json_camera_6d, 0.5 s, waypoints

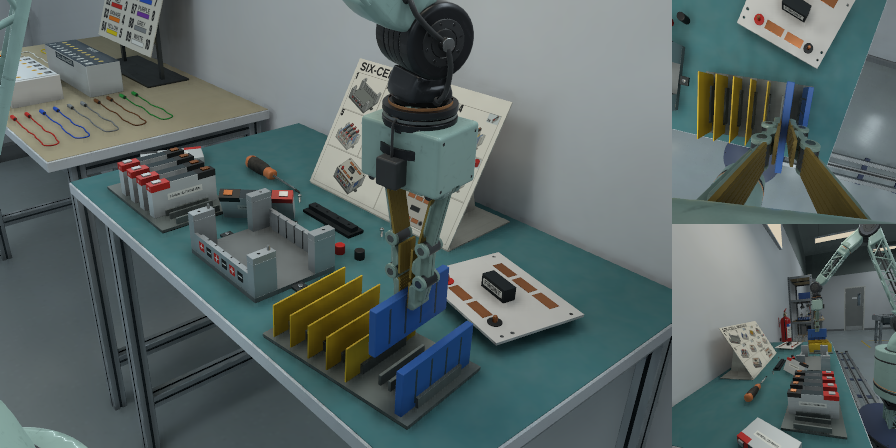R 102 86 949, 1 88 47, 72 32 -62, 11. Camera 668, 0 -89 -46
{"arm": {"position": [0.102, 0.086, 0.949], "rotation": [0.696, -0.343, 0.631, 0.718, 0.321, -0.617], "gripper": 0.011}}

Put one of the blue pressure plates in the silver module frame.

{"arm": {"position": [0.052, 0.009, 0.988], "rotation": [0.696, -0.333, 0.637, 0.718, 0.328, -0.613], "gripper": 0.000}}
